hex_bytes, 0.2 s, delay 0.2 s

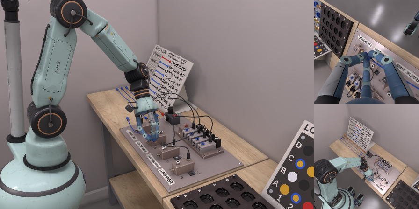R -28 627 1012, 23 82 -53, -33 58 75, 9, tips 0 -8 147, 12 7 151, -13 7 150. Camera 755, -1 44 90, 100 2 0

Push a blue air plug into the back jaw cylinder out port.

7D180F7646CC82182DFFF800800800800800800800800800
